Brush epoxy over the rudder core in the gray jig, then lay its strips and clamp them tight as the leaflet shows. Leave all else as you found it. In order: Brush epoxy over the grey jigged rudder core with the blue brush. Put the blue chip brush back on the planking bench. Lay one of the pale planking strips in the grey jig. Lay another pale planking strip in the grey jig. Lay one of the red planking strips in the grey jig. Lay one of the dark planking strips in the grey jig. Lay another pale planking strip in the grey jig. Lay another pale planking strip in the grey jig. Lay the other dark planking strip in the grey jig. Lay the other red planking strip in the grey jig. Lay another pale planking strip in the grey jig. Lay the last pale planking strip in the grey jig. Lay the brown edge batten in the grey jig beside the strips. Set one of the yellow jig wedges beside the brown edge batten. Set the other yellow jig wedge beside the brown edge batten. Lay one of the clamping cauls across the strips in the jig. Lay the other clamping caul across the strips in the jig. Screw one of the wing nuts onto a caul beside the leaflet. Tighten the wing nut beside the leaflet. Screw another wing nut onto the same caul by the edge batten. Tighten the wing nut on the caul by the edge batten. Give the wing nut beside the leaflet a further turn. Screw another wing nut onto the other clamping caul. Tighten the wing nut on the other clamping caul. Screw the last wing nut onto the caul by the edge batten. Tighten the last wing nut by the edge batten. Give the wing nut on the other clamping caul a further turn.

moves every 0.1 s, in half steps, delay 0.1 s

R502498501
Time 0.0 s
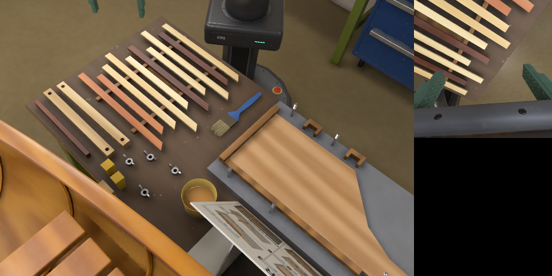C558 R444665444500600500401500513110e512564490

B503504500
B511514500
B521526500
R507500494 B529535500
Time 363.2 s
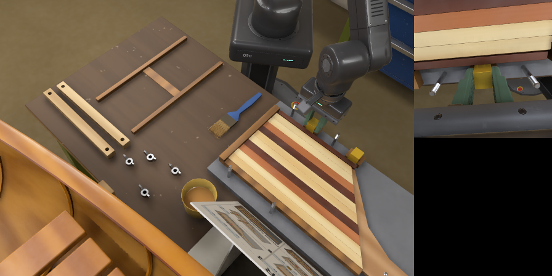C558 R568701383500600500428500569022e568569441

hold
hold
hold
hold
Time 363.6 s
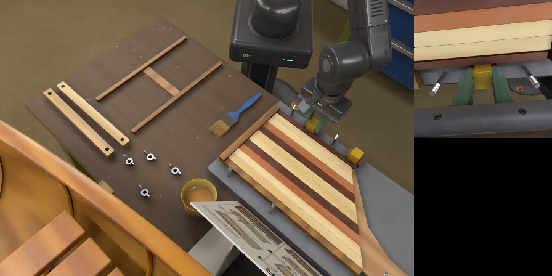C558 R568701383500600500428500569022e568569441

hold
R501504502
R501502502502500499514
R501502502500500500511
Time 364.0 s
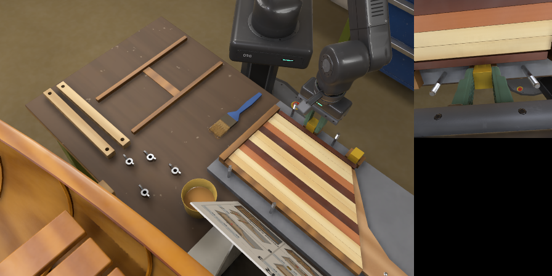C558 R568701383500600500428500569022e569569441

hold
hold
hold
R499498502
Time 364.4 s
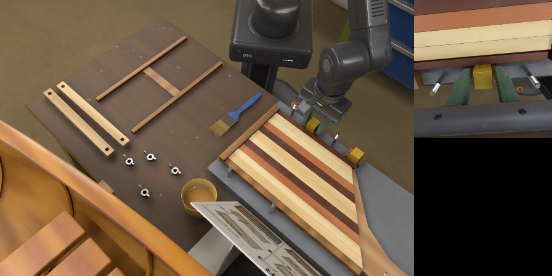C558 R568701383500600500428500569033e569569440

R499494502
R499478502
R494460502
R474458503
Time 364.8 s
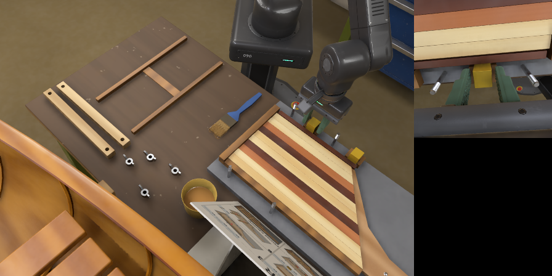C558 R568698383500600500428500569033e567568444

R448466506500498500500
R419476508502490499500
R401482511500480500500
R395490511500470500500
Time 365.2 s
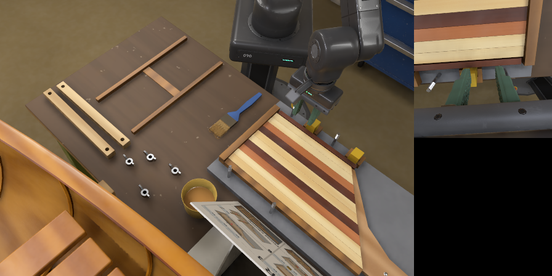C558 R555691384500600500424500565033e560565448

R393496511500462500500
R393500511501460502500
R393500511501462502500
R393500511501462502500
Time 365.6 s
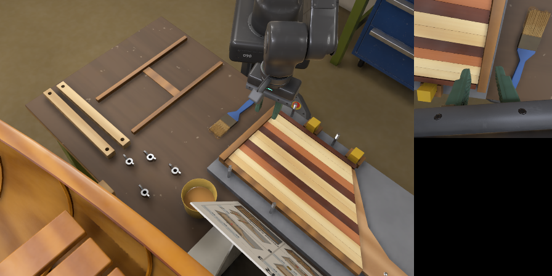C558 R532690387501600500409500542033e550565447

R393500511501460502500
R395500511499460502500
R395500511498460501500
R393500511500460500500
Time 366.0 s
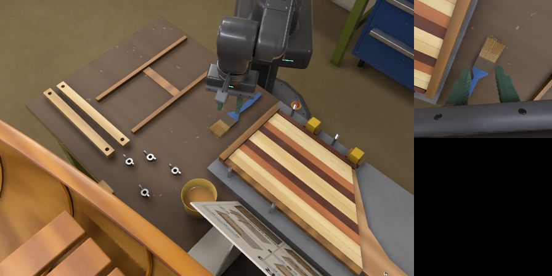C558 R509690389500600500401500514033e540567446

R393500511501460502500
R393500511501462502500
R395500511501462502500
R395500511501460502500
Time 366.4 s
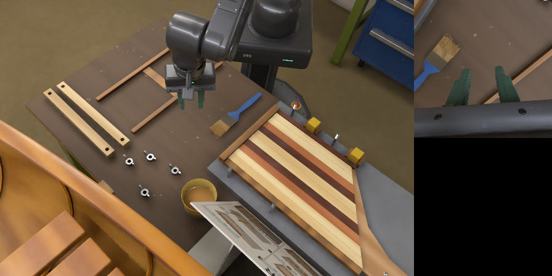C558 R485690391501600500401501485033e529571443

R396498513501460502500
R396498513501462502500
R397500510498462501500
R397506510498462501500
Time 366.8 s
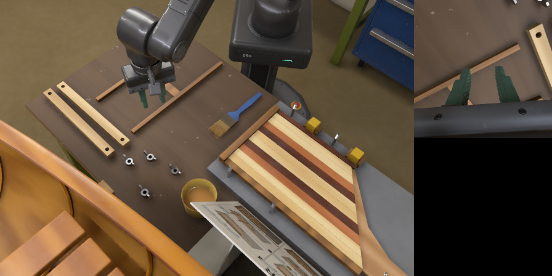C558 R462690393501600501410501456033e516576440

R397514512501462502500
R401526511501460502500
R405534510499464502500
R413540510499476502500
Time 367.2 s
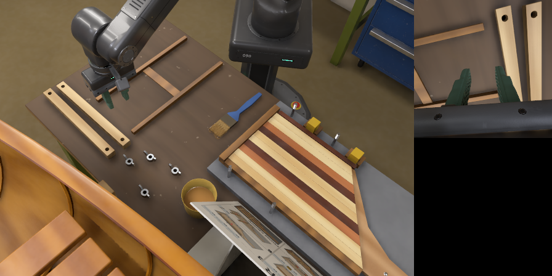C558 R439695395501600500427501432033e502586437

R428542510501488502500
R450534506
R468522505
R487508504
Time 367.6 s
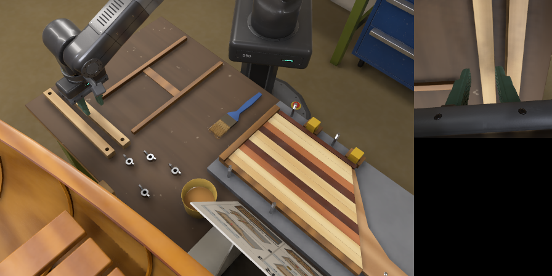C558 R425703396500600501433501426033e492595435

R497500503
hold
hold
hold
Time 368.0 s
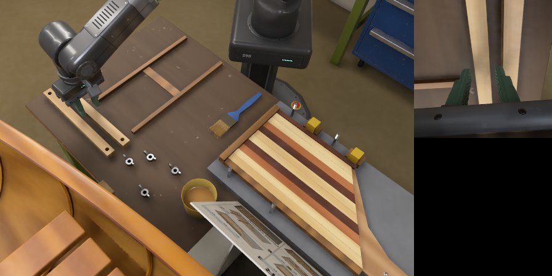C558 R423704397500600500433500426033e492595435

hold
R504498501
hold
R504498501
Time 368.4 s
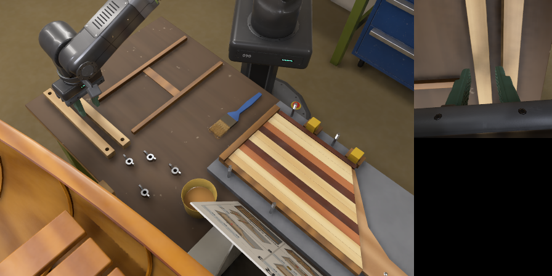C558 R424704397500600500433500426033e492595435

hold
hold
hold
hold
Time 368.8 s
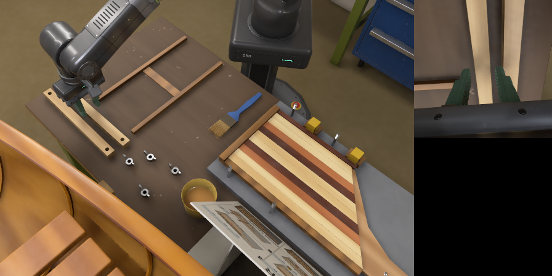C558 R424704397500600500433500426033e492595435

hold
hold
hold
hold
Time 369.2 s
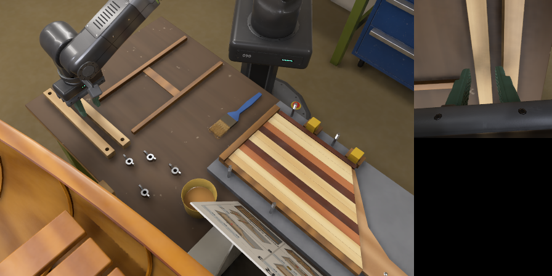C558 R424704397500600500433500426033e492595435

hold
hold
hold
hold
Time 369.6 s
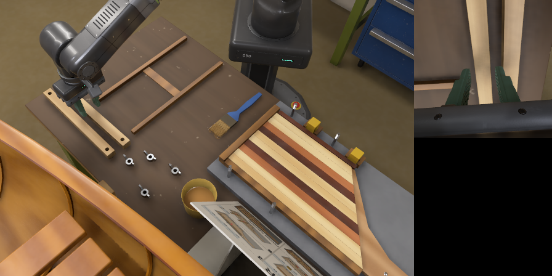C558 R424704397500600500433500426033e492595435

hold
hold
hold
hold
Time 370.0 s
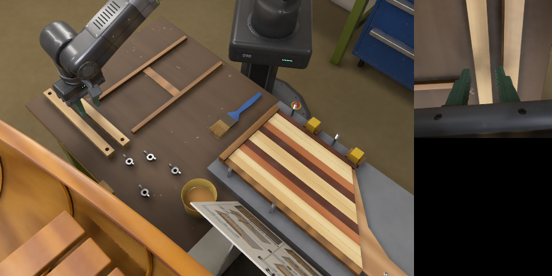C558 R424704397500600500433500426033e492595435

hold
hold
hold
hold
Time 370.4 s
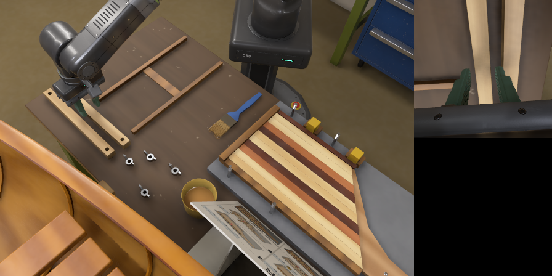C558 R424704397500600500433500426033e492595435

hold
hold
hold
hold
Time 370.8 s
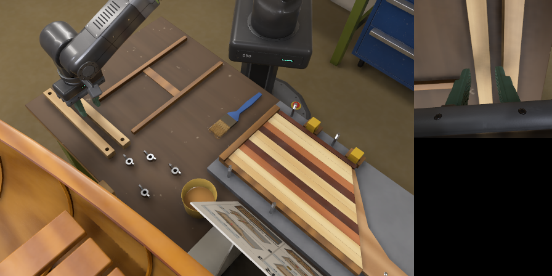C558 R424704397500600500433500426033e492595435

hold
hold
hold
hold
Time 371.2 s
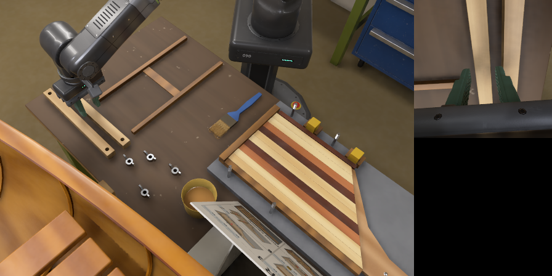C558 R424704397500600500433500426033e492595435

hold
hold
hold
hold
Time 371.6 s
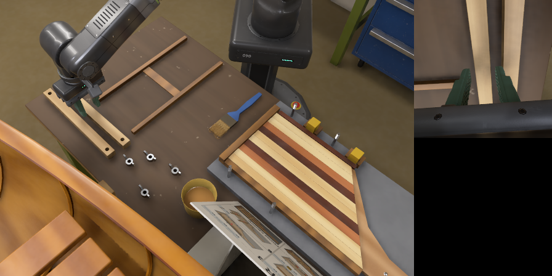C558 R424704397500600500433500426033e492595435

hold
hold
hold
hold
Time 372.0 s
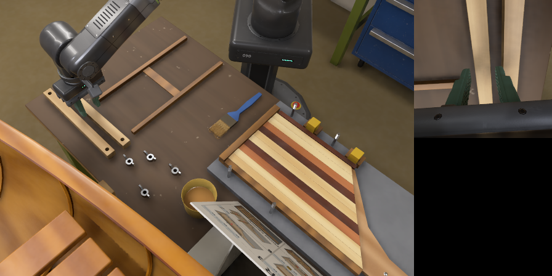C558 R424704397500600500433500426033e492595435

hold
hold
hold
hold
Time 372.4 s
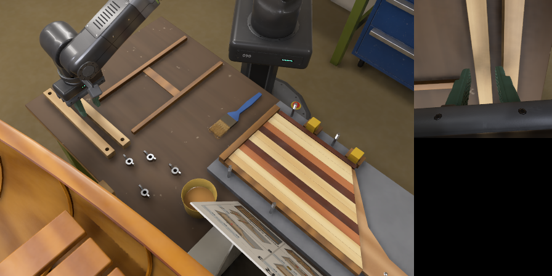C558 R424704397500600500433500426033e492595435

hold
hold
hold
hold
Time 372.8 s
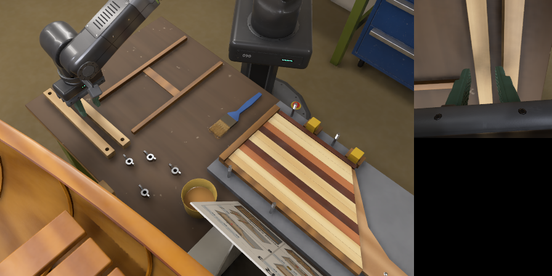C558 R424704397500600500433500426033e492595435

hold
hold
hold
hold
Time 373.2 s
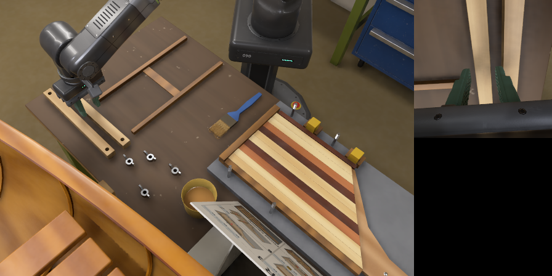C558 R424704397500600500433500426033e492595435

hold
hold
hold
hold
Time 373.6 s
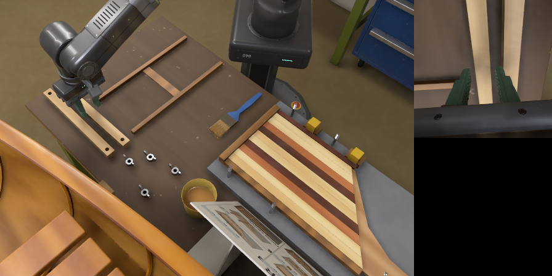C558 R424704397500600500433500426033e492595435

hold
hold
hold
hold
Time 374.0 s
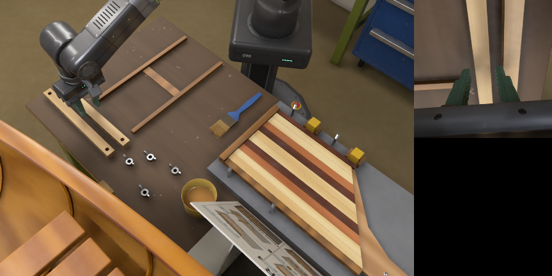C558 R424704397500600500433500426033e492595435

hold
hold
hold
hold
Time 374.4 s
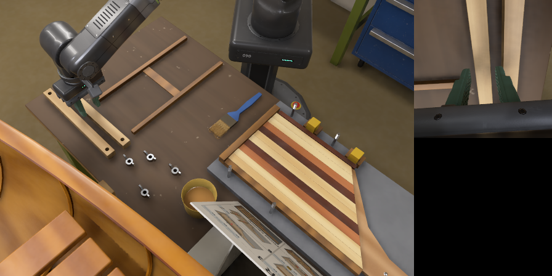C558 R424704397500600500433500426033e492595435

R502506501
R503514503
R501514504
R501510502
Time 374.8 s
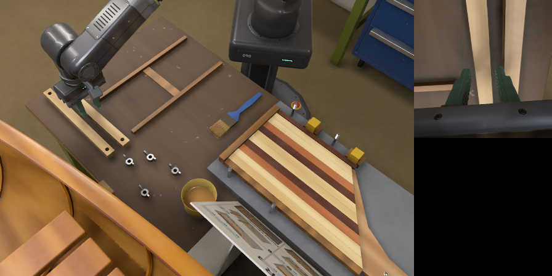C558 R424706397500600501433500426033e492596434

R502508501
R502508501
hold
hold
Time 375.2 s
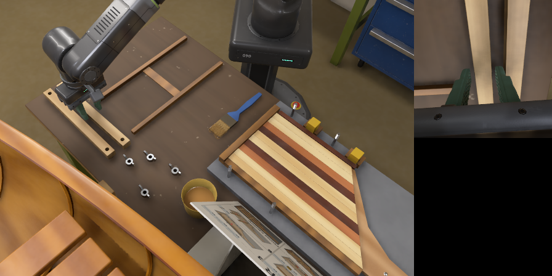C558 R424709397500600501433500426033e491597434

R502498501498500499466
hold
R502498501500500500500
hold
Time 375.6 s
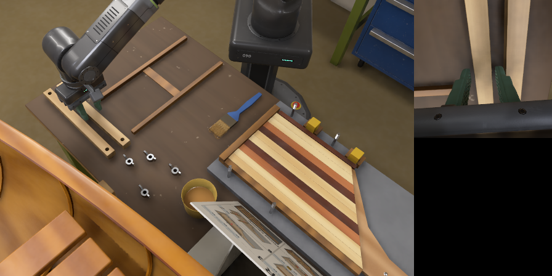C558 R424709397500600500433500426023e491597434

hold
hold
hold
hold
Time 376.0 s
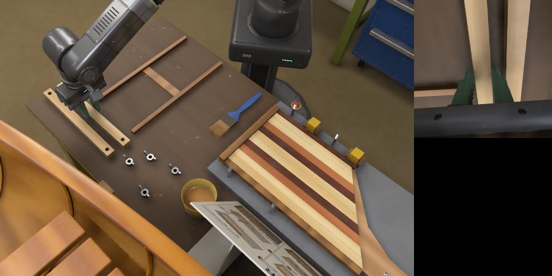C558 R424709397501600500433500426023e491597434

hold
hold
hold
hold
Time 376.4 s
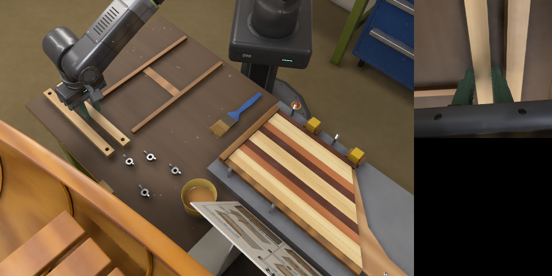C558 R424709397501600500433500426023e491597434

hold
hold
hold
hold
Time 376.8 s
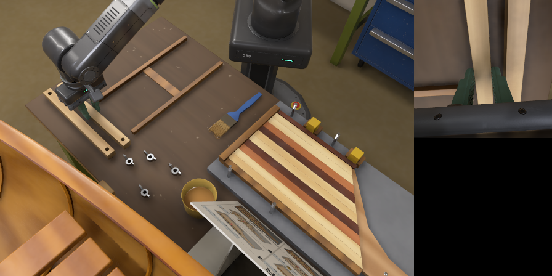C558 R424709397501600500433500426023e491597434

hold
hold
hold
hold
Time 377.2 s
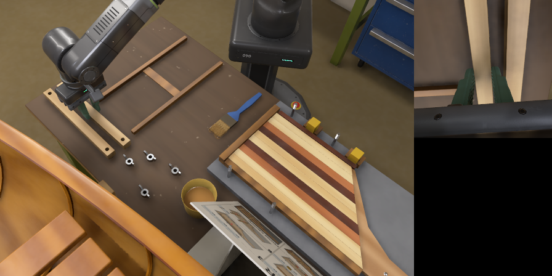C558 R424709397501600500433500426023e491597434

hold
R512474499
R525448493500502500500
R539424489500508500500
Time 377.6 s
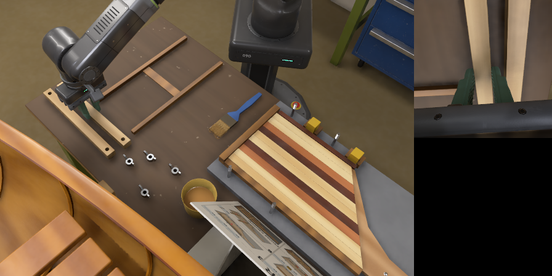C558 R425705396500600500433500426023e494594435

R548414487500516500500
R563418480500526500500
R577434477500532500500
R588456471500536500500
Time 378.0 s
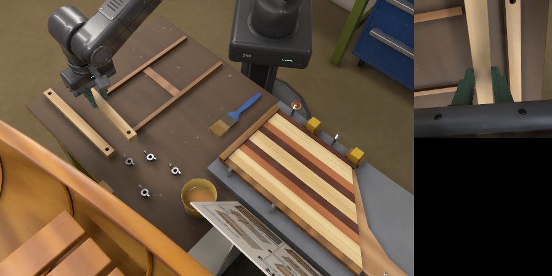C558 R437688392500600500422500437023e506583438

R595474469500536500500
R599488468500536500500
R601494468499536498500
R601498468499536498500
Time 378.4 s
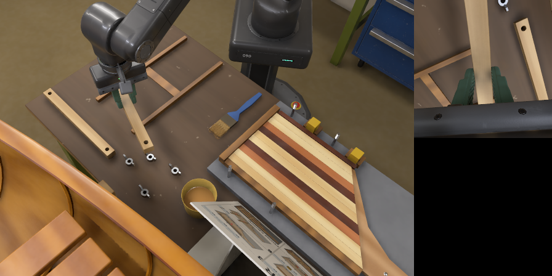C558 R458684385499600500408500461023e519576438

R601498468500536500500
R601496468500536500500
R601498468499536498500
R599498468499536498500
